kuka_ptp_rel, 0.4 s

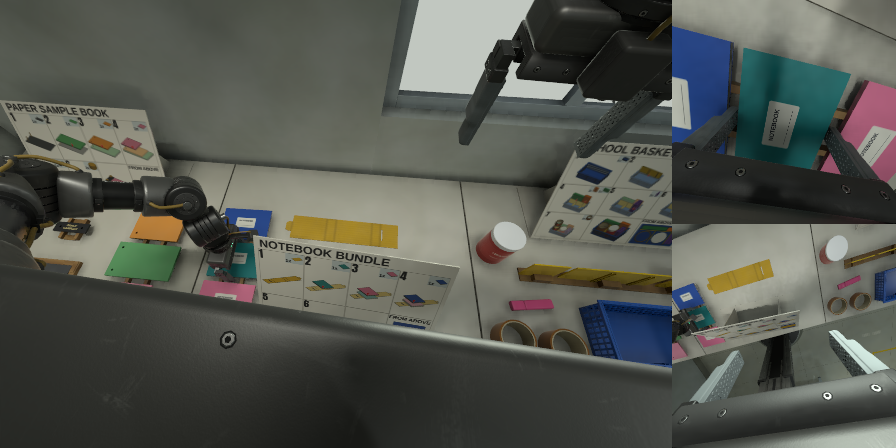R joints 133 27 -84 128 -84 45 -164, 355 -154 573, 0 0 -100, 0 -100 0, 110. L joints 54 50 -101 104 -55 -31 51, 355 340 25, 0 0 -100, -100 -8 0, 110. Torso joints 866. Base. Head 9 62. Camera 114 10 783, 46 7 -88, 15 -99 0

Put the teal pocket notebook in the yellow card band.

L: PTP_REL {A1 -0.03, A2 -0.03, A3 -0.01, A4 -0.10, A5 0.03, A6 0.06, A7 -0.06}
L: GRIP(96.6)
